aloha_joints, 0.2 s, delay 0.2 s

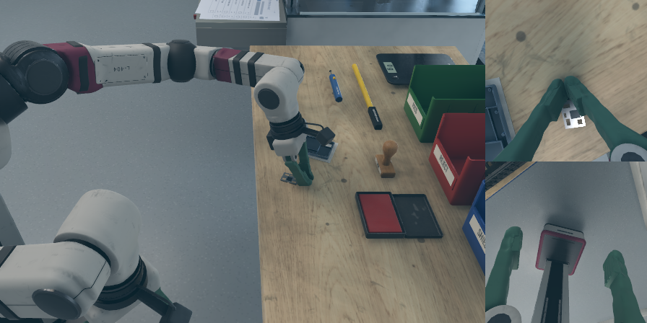R joints 89 -7 30 -164 111 -149, 522 74 107, 0 0 -100, 0 -100 0, 100. L joints 13 76 70 -110 76 8, 440 550 15, 34 14 -93, 39 -92 0, 0. Torso joints 666. Camera 826 -41 667, -52 54 -66, 72 70 1
[0.222, 1.321, 1.226, -1.916, 1.319, 0.134, 0.00, 1.550, -0.128, 0.523, -2.859, 1.934, -2.596, 1.00, 0.666]

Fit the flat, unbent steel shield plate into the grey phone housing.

[0.148, 1.374, 1.361, -1.941, 1.416, 0.532, 0.00, 1.547, -0.128, 0.532, -2.861, 1.940, -2.595, 1.00, 0.666]
